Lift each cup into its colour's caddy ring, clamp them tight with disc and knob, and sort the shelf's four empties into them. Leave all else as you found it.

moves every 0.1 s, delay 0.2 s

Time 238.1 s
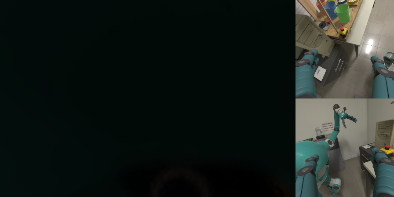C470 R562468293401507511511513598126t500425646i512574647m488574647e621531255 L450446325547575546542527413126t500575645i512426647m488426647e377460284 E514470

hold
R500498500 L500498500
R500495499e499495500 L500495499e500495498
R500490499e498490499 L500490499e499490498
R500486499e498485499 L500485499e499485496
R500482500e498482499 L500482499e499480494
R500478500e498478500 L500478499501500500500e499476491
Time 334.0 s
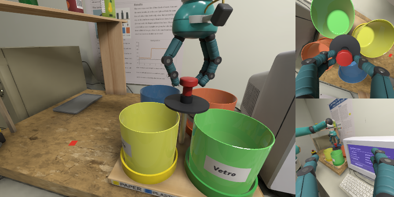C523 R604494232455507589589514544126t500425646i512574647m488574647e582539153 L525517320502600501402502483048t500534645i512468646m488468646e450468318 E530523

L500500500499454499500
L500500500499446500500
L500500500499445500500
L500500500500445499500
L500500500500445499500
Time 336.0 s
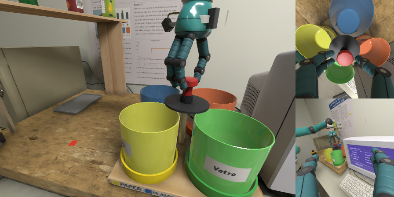C523 R604494232455507589589514544126t500425646i512574647m488574647e582539153 L525517320502600501563498578051t500535645i512467646m488467646e450468318 E530523

L500500500499446500500
L500500500499445500500
L500500500499445500500
L500500500499445500500
L500500500499445500500t500496500i500504500m500504500
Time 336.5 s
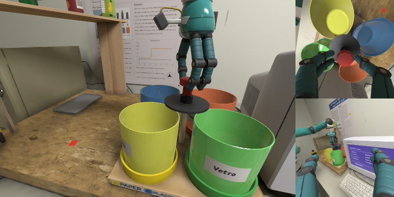C523 R604494232455507589589514544126t500425646i512574647m488574647e582539153 L525517321502600501466500594051t500535645i512467646m488467646e450469318 E530523

L500500500500445499500t500488500i500512500m500511500
L500500500500449499500m500511500
L500500500499468500500i500507500m500507500
Lt500496498i500502499m500501499
L500500499500498500500t500488496i500508497m500507497
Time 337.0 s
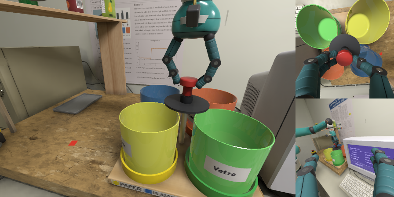C523 R604494232455507589589514544126t500425646i512574647m488574647e582539153 L525517321502600501405502532035t500527646i512475647m488475647e450469318 E530523

Lt500480492i500514495m500513495
Lm500513496
Lt500479493i500516496m500515496
L501500500500504500500
L501500499500523500500
L500500499501544500500i500515495
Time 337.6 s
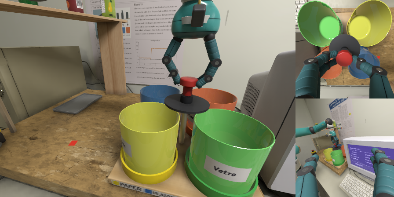C523 R604494232455507589589514544126t500425646i512574647m488574647e582539152 L525517321502600501405502531032t500525645i512476646m488476646e450469318 E530523

L500500499501553501500
L500500499501555501500
L500500499501556501500
L500500499501555501500
L500500499500555501500
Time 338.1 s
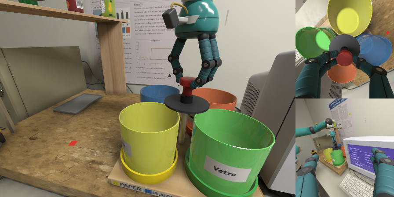C523 R604494232455507589589514544126t500425646i512574647m488574647e582539152 L525517321502600501460500592032t500526645i512477646m488477646e450469318 E530523

L500500499500555500500
L499500499501555500500
L499500499501556500500
L499500499501556501500
L499500499501555501500
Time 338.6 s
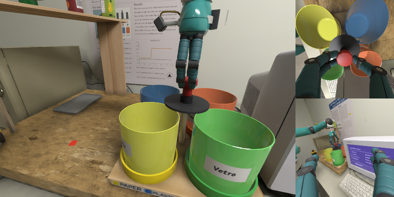C523 R604494232455507589589514544126t500425646i512574647m488574647e582539152 L525517321503600500558498581032t500526645i512477646m488477646e449469318 E530523

L499500499501555500500
L499500499501555500500
L499500499501555500500
L499500499501555500500
L499500499501556500500
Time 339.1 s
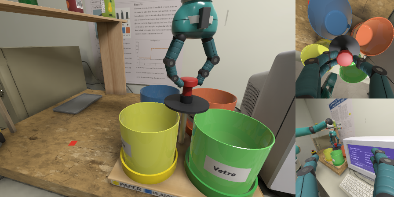C523 R604494232455507589589514544126t500425646i512574647m488574647e582539152 L525517321502600500600498491032t500526645i512477646m488477646e450468318 E530523

L499500499501556501500
L499500499501555501500
L499500500501555500500
L498500500501555500500
L499500500501555500500
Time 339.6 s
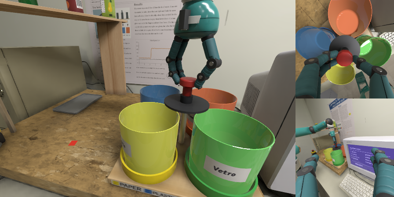C523 R604494232455507589589514544126t500425646i512574647m488574647e582539152 L525517320502600501543500410032t500526645i512477646m488477646e450468318 E530523

L499500500501555501500
L499500500501555501500
L499500501501555500500
L499500501501555500500t500484495i500511497m500511497
L500500500501555500500t500494498i500504499m500504499
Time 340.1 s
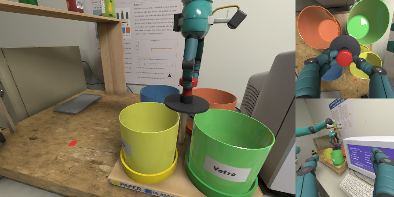C523 R604494232455507589589514544126t500425646i512574647m488574647e582539153 L525517320502600501444502417032t500525645i512476646m488476646e450468318 E530523

L500500500501551500500t500501500i500499500m500499500
L500500500501532500500t500502500i500498500m500498500
L500500500500512500500t500503500i500497500m500497500
Lt500504500i500496500m500496500
Lt500508500i500493500m500493500
